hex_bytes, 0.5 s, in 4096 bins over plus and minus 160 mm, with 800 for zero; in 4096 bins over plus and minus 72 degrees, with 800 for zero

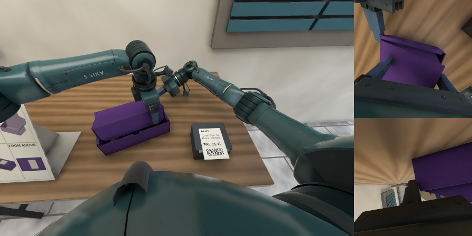R -109 387 473, -83 47 -30, 33 0 -94, 0. L -101 348 350, -6 99 14, 42 15 -89, 105. Base. Head -14 49. Camera 1230, 0 75 66, 100 0 0

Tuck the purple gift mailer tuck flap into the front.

800800800800800800FFF80382E8137B67F880501D800800800800800
